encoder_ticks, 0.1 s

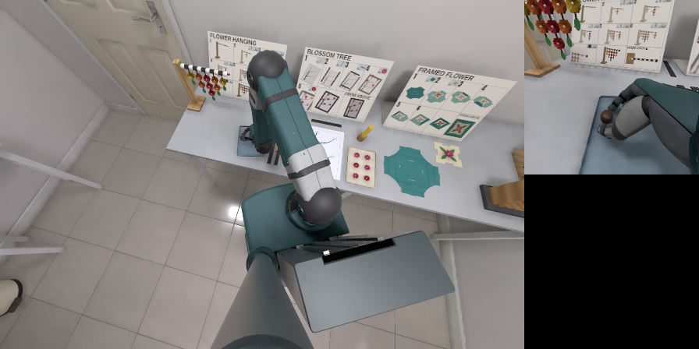R joints -11 61 123 -57 55, 551 135 21, 33 57 -75, 87 -50 0, 19, tips 15 23 124, 15 71 126, 7 43 74. Torso joints 670. Base. Camera -5 161 836, 35 -8 -93, -22 -97 0
1920,2743,3451,1396,2679,19,15,23,124,15,71,126,7,43,74,670,0,0,2048

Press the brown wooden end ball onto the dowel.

1921,2741,3451,1397,2678,10,15,28,124,15,63,126,7,44,74,670,0,0,2048
